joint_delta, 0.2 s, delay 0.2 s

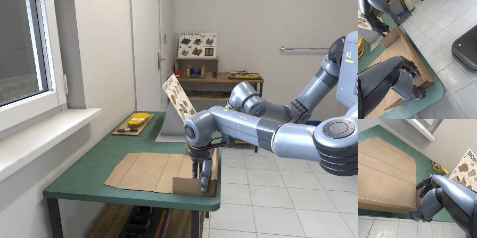R joints 20 21 -41 110 -4 -96 67, 542 -104 87, -1 0 -100, 93 -36 -1, 55, tips 17 16 123, 28 98 125, 6 77 125, -15 78 121. L joints 45 43 -53 90 76 -72 -43, 562 127 26, 0 26 -97, -2 97 26, 45, tips 18 -18 124, 26 -77 124, 6 -82 124, -16 -82 121. Torso joints 631. Base. Camera 516 919 489, 15 -94 -29, -99 -16 -1

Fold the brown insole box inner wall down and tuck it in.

R485512499523571608417491t500502500i500496500m500498500r500498500 L501487485483489504502520t500504499i503474498m500493502r500500500 T499 B500500499
